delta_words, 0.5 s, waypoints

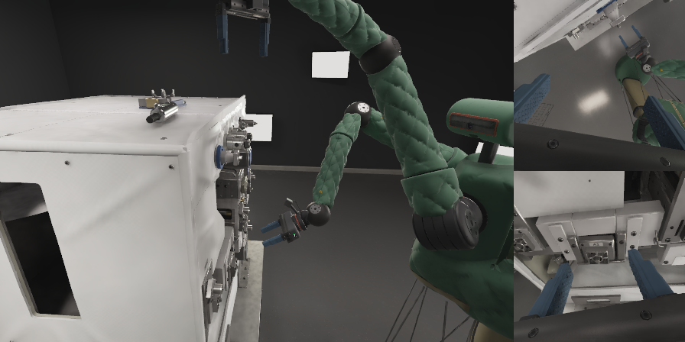R 39 557 802, -89 46 -2, -6 -8 100, 66. L -30 -56 676, 0 100 0, 75 0 66, 110. Camera 1827, 1 35 94, 100 -2 0

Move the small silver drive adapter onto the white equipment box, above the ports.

R left 14 down 44 near 18 tipnear 5 cw 7 tipleft 2 L left 1 down 1 tipaway 0
